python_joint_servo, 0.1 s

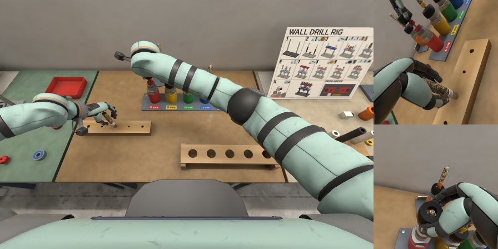R joints 73 0 -52 64 44 -93 128, 575 155 978, 18 41 -90, 92 -38 1, 38, tips 12 12 104, 20 63 106, 5 63 105. L joints 29 85 -49 121 67 -40 35, 410 307 888, 0 0 -100, -87 50 0, 24, tips 13 -21 104, 20 -58 105, 6 -58 105. Torso joints 285. Base. Head 0 56. Camera 106 3 1395, 49 0 -87, 0 -100 0
right.servo_j([1.276, -0.008, -0.916, 1.122, 0.766, -1.616, 2.237])
right.gripper.move(0.038)
right.move_thumb(0.012, 0.012, 0.104)
right.move_index(0.020, 0.063, 0.106)
right.move_middle(0.005, 0.063, 0.105)
left.servo_j([0.498, 1.490, -0.853, 2.110, 1.177, -0.694, 0.616])
left.gripper.move(0.024)
left.move_thumb(0.013, -0.021, 0.104)
left.move_index(0.020, -0.058, 0.105)
left.move_middle(0.006, -0.058, 0.105)
torso.move(0.285)
base.move(0.000, 0.000, 0.000)
head.move(0.000, 0.979)

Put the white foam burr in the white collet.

right.servo_j([1.260, -0.014, -0.933, 1.105, 0.740, -1.582, 2.235])
right.gripper.move(0.023)
right.move_thumb(0.014, 0.029, 0.101)
right.move_index(0.019, 0.054, 0.104)
right.move_middle(0.005, 0.055, 0.103)
left.servo_j([0.498, 1.488, -0.853, 2.109, 1.174, -0.695, 0.617])
left.gripper.move(0.017)
left.move_thumb(0.013, -0.024, 0.104)
left.move_index(0.020, -0.054, 0.105)
left.move_middle(0.006, -0.054, 0.105)
